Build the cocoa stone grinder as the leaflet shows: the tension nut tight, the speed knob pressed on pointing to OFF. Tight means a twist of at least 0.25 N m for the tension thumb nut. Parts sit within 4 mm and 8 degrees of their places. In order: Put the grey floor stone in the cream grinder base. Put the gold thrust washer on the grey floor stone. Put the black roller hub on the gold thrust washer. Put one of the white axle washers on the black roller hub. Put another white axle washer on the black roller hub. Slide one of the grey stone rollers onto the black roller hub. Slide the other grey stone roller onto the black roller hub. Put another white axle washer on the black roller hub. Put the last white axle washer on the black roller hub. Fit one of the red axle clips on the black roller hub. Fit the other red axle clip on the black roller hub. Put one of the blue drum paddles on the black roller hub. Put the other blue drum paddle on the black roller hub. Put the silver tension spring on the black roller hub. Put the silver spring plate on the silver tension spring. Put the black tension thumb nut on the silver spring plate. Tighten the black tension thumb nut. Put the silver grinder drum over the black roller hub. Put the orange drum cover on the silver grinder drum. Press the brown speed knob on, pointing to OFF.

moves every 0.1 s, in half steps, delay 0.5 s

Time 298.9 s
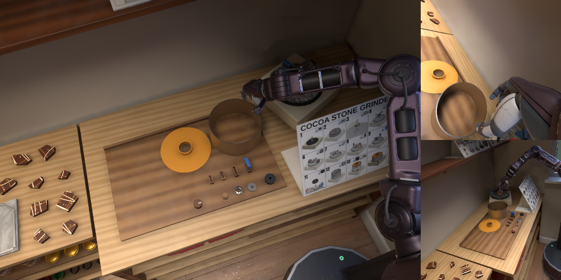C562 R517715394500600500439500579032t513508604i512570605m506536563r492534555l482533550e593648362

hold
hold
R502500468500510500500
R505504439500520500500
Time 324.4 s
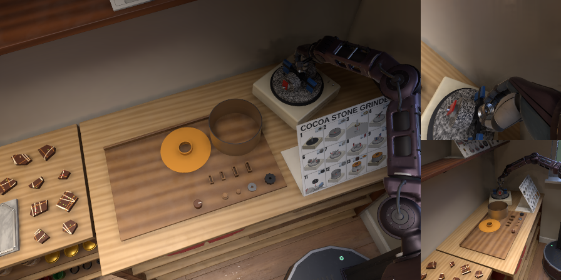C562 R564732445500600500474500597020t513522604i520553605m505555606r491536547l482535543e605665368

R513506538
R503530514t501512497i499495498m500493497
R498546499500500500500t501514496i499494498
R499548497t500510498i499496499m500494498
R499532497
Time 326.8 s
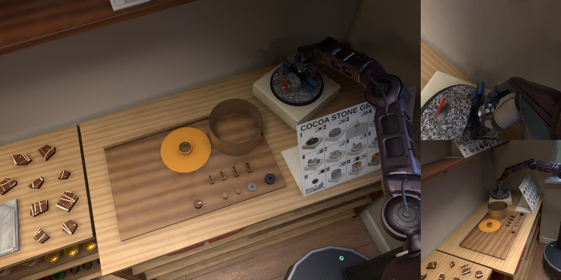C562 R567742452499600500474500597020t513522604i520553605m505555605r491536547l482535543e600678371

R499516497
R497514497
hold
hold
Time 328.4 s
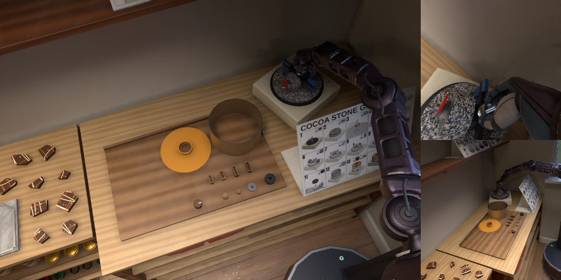C562 R567745452499600500474500597024t513520605i520555605m505557606r491536547l482535543e599681371

R500492496r500500502
R499480497
R500468496l500500501
R500458496502500501500r500500501
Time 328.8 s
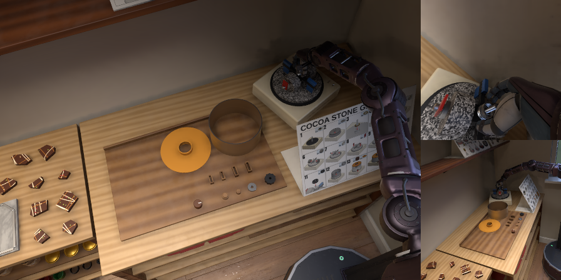C562 R567746453499600500474500597044t513511605i520567605m505567606r491535551l482533546e599681371

R499464493r500500501
R498480495
R498494495r500499501
hold
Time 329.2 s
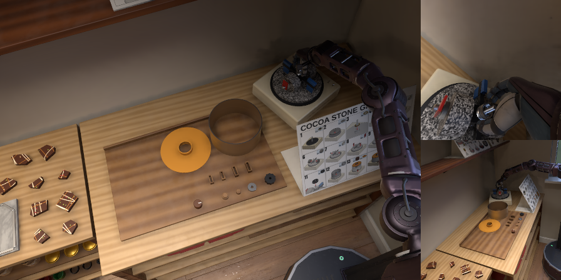C562 R567744453499600500474500597043t513512605i520567605m505567606r491535554l482532549e599680371

hold
hold
Rt500497500i499503500m500496498
Rt499491501i497510501m499482489
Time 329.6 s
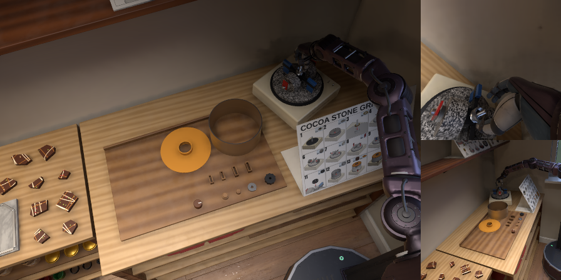C562 R567738452499600501474499597043t513512605i520567605m505567606r491534555l482532550e601676371

Rt500483500i496516500m500472473
Rt500481498i495515499m500475466
Ri495512498m501486472
hold
Rm500498494
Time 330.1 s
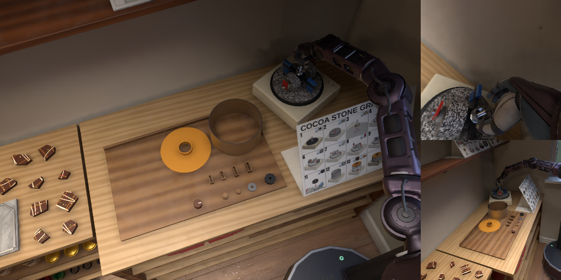C562 R567738452499600500474499597043t513511605i520568605m505567605r491534556l482532550e601676371

Rm500500496
Rm500501496
hold
hold
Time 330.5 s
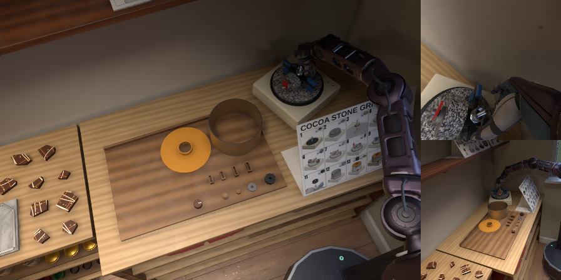C562 R567738452499600500474499597056t513492604i515586605m505537571r491534556l482532550e601676371

hold
hold
hold
hold
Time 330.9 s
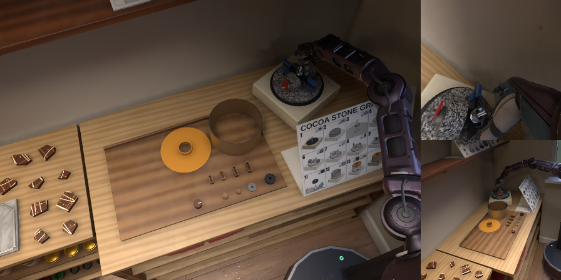C562 R567738452499600500474499597060t513490603i513588604m505536564r491534556l482532550e601676371

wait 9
R487498469499498502500t500506501i499492500
R471498439499494504500t500512497i500484491
R453498419498492506500t500516490i500485489
R439500411497490507500t500514487i501489488
R430502412497490507500t500511490i500497494e481446488
R427504414497490507500t500504495i500496498
R429502413496490509500t500502499i500501500
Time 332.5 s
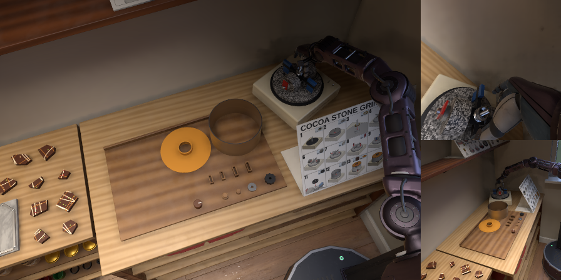C562 R566738451498600500473500596058t513491603i513587604m505537562r491534556l482532550e602674370

R431500408496488509500t500502499i500496499r500500499
R439500404496490509500t500501499i500499499r500501500
R445500400496490509500
R453498397497492507500
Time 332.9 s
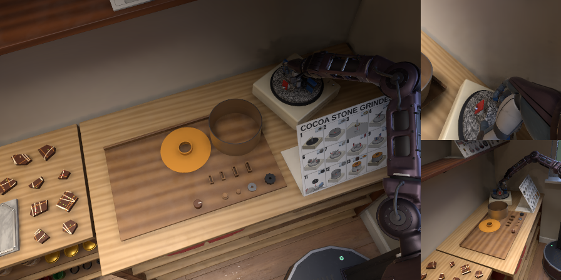C562 R553738432494600498467499594030t513510592i513569592m505537562r491534556l482532550e603661367

R460498396498492506500
R467498394498492506500r500499500
R472498392497492507500
R474498393497492507500
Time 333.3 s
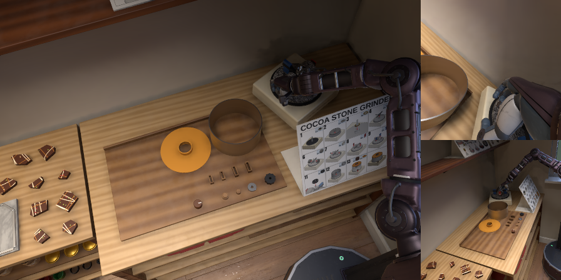C562 R540738414488599496460499592027t513512591i513567591m505537562r491534555l482532550e601655365

R474500393498492506500
R474508393499492504500
R473518396498492506500
R474542410
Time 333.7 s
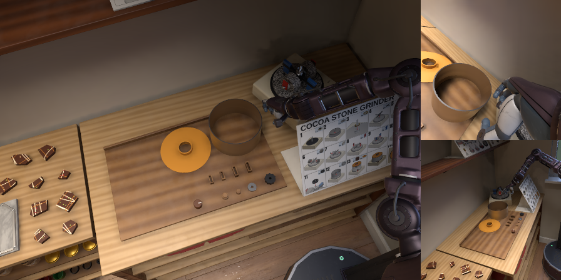C562 R533738392484599494455498589027t513512590i513567591m505537562r491534556l482533550e605656365

R477566424497494503500
R481586445
R484598459499496502500
R487604467
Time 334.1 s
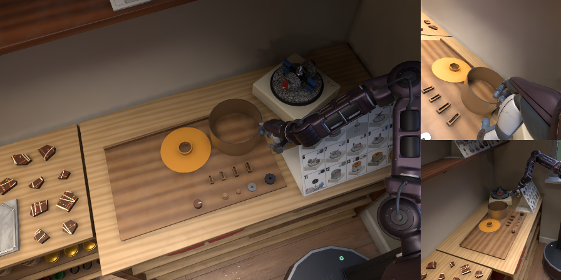C562 R529738373481598492451497587027t513512590i513567591m505537562r492533556l482533550e606660367

R490602470499498502500
R493588474499498502500
R496568479499498502500
R498538488
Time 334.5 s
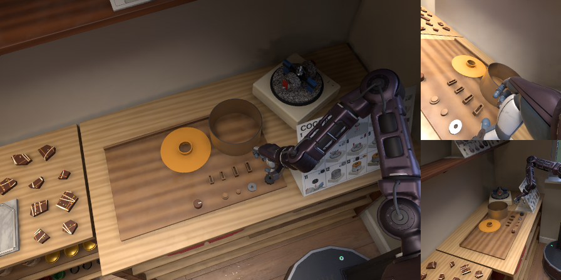C562 R524753357478597490447497585027t513512590i513567591m505537562r492533556l482533550e595671370

R500514496
hold
hold
hold
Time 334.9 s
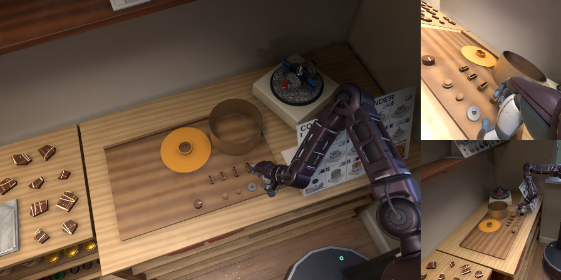C562 R522771352477597489446497584027t513512590i513567591m505537562r492533556l482533550e580683370

hold
hold
R500498500
hold
hold
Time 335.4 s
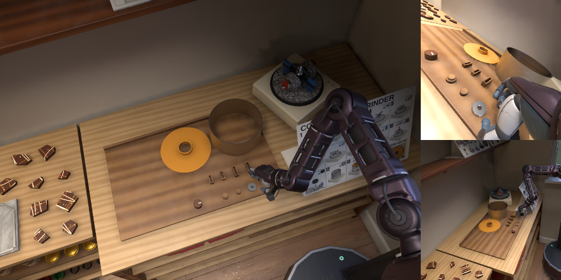C562 R522776350477597488446497584027t513512590i513567591m505537562r492533556l482533550e577686370

R501500498
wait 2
R486526497
R474548496
R476552495
R488538497502500501500
R499520497
Rt501500500
